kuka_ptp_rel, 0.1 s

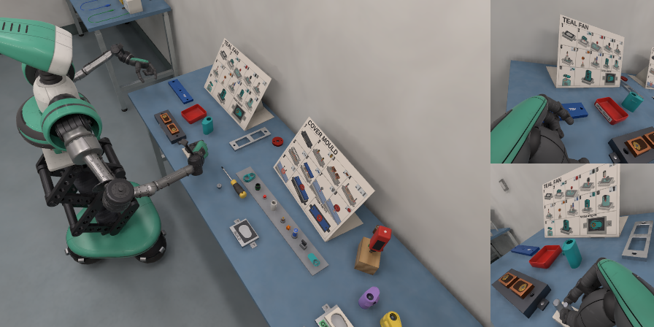R joints 14 69 -25 96 134 -47 -19, 450 -244 72, -22 80 -56, 96 28 2, 2, tips 15 30 125, 17 49 125, 7 44 68, -10 40 60, -21 40 55. L joints 1 38 16 106 90 -69 11, 460 264 122, -6 -81 -58, -100 8 0, 36, tips 15 -12 124, 15 -81 125, 6 -44 74, -10 -40 66, -21 -39 59. Torso joints 254. Base. Camera 105 -1268 1237, 34 54 -77, 85 -52 1

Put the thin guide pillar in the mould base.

R: PTP_REL {A1 1.62, A2 0.76, A3 -0.51, A4 2.86, A5 -1.68, A6 1.42, A7 3.91}
R: GRIP(0.0)
R: SET_little({little_x -0.2, little_y 0.7, little_z -1.1})
L: GRIP(35.7)
